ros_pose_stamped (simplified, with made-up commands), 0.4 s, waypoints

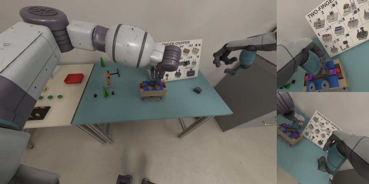R 615 -299 298, 0 0 -100, 90 43 0, 13, tips 24 34 133, 26 82 135, 9 54 93. L 686 -21 132, 2 -1 -100, -90 -43 -1, 27, tips 22 -34 153, 34 -81 154, 9 -81 155. Base. Head 11 51. Camera 203 12 562, 62 12 -77, 18 -98 0
right_pose: {position: {x: 0.6147, y: -0.2991, z: 0.2985}, orientation: {x: 0.534, y: 0.845, z: -0.001, w: 0.002}}
right_gripper: {position: 0.0134}
right_thumb: {thumb_x: 0.0242, thumb_y: 0.0342, thumb_z: 0.1328}
right_index: {index_x: 0.0257, index_y: 0.0817, index_z: 0.1351}
right_middle: {middle_x: 0.0089, middle_y: 0.0544, middle_z: 0.0927}
left_pose: {position: {x: 0.6857, y: -0.0210, z: 0.1318}, orientation: {x: -0.846, y: 0.532, z: -0.011, w: 0.002}}
left_gripper: {position: 0.0267}
left_thumb: {thumb_x: 0.0218, thumb_y: -0.0342, thumb_z: 0.1530}
left_index: {index_x: 0.0341, index_y: -0.0811, index_z: 0.1543}
left_middle: {middle_x: 0.0090, middle_y: -0.0814, middle_z: 0.1545}
base: {forward: 0.0000, left: 0.0000, turn_left: 0.000}
head: {pan: 0.185, tilt: 0.885}

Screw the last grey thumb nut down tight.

right_pose: {position: {x: 0.6141, y: -0.2975, z: 0.2998}, orientation: {x: 0.534, y: 0.846, z: 0.000, w: 0.003}}
right_gripper: {position: 0.0139}
right_thumb: {thumb_x: 0.0243, thumb_y: 0.0342, thumb_z: 0.1328}
right_index: {index_x: 0.0252, index_y: 0.0824, index_z: 0.1355}
right_middle: {middle_x: 0.0089, middle_y: 0.0544, middle_z: 0.0928}
left_pose: {position: {x: 0.6851, y: -0.0194, z: 0.1322}, orientation: {x: -0.847, y: 0.532, z: -0.007, w: 0.010}}
left_gripper: {position: 0.0242}
left_thumb: {thumb_x: 0.0218, thumb_y: -0.0362, thumb_z: 0.1530}
left_index: {index_x: 0.0340, index_y: -0.0791, index_z: 0.1543}
left_middle: {middle_x: 0.0090, middle_y: -0.0784, middle_z: 0.1545}
